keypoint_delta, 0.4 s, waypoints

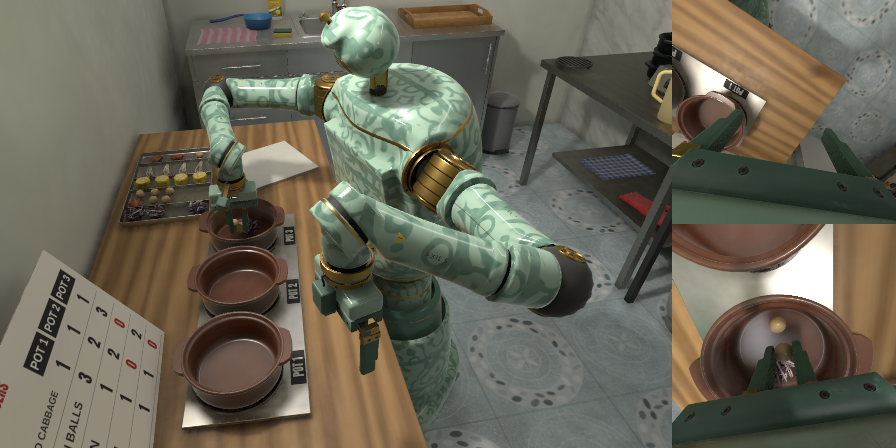R -256 723 960, 0 100 1, -98 0 -18, 23. L 10 541 455, 0 100 0, 45 0 -89, 110. Base. Camera 794, -1 60 80, 100 1 0

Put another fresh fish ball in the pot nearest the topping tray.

R501529501495499497503499499 L500500500 B500500500
